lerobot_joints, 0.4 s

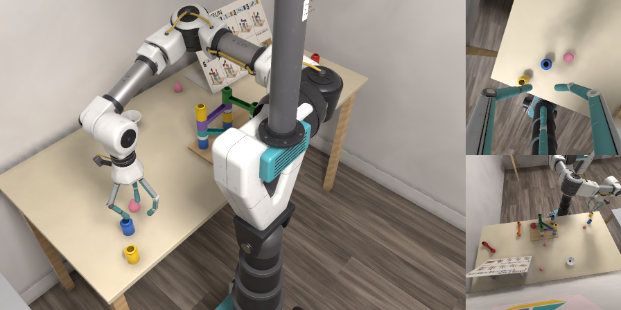R joints 98 2 -106 102 -87 74 15, 333 142 911, 0 -1 -100, -13 -99 1, 55, tips 0 -34 200, 29 17 199, -29 17 199. Torso joints 378. Base. Camera -352 515 1873, 46 -52 -71, -75 -66 0
{"j1.pos": 97.5, "j2.pos": 2.5, "j3.pos": -105.5, "j4.pos": 101.9, "j5.pos": -87.0, "j6.pos": 74.5, "j7.pos": 15.4, "grip.pos": 32, "thumb_x.pos": 0.0, "thumb_y.pos": -34.1, "thumb_z.pos": 199.6, "index_x.pos": 29.3, "index_y.pos": 17.4, "index_z.pos": 199.3, "middle_x.pos": -29.2, "middle_y.pos": 16.9, "middle_z.pos": 199.0, "t1.pos": 378.2, "forward.pos": 0.0, "left.pos": 0.0, "turn_left.pos": 0.0}

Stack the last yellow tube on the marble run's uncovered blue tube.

{"j1.pos": 92.4, "j2.pos": -8.6, "j3.pos": -108.5, "j4.pos": 92.8, "j5.pos": -90.2, "j6.pos": 71.5, "j7.pos": 18.5, "grip.pos": 32, "thumb_x.pos": 0.0, "thumb_y.pos": -33.6, "thumb_z.pos": 199.4, "index_x.pos": 28.9, "index_y.pos": 17.4, "index_z.pos": 199.3, "middle_x.pos": -28.7, "middle_y.pos": 16.9, "middle_z.pos": 198.9, "t1.pos": 379.4, "forward.pos": 0.0, "left.pos": 0.1, "turn_left.pos": 0.0}
